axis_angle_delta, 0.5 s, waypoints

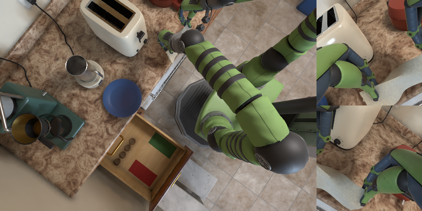R 496 -96 565, -7 3 -100, 99 9 -7, 2, tips 15 28 146, 22 44 144, 7 44 144. L 495 50 567, -7 -3 -100, -99 9 6, 4, tips 15 -27 146, 23 -46 144, 6 -46 144. Camera 348 333 1313, 5 -7 -100, -81 -59 0

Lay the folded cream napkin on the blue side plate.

right position: -3.6 19.3 0.4; rotation: -0.28 -0.96 0.03 0.6; gripper: 0.0; thumb: 0.2 1.8 -0.1; index: -0.3 -1.1 -0.6; middle: -0.1 -0.8 -0.4
left position: -3.9 19.3 0.3; rotation: -0.12 -0.99 -0.06 0.4; gripper: 0.0; thumb: 0.1 -1.8 -0.1; index: -0.3 1.1 -0.6; middle: -0.1 0.7 -0.4
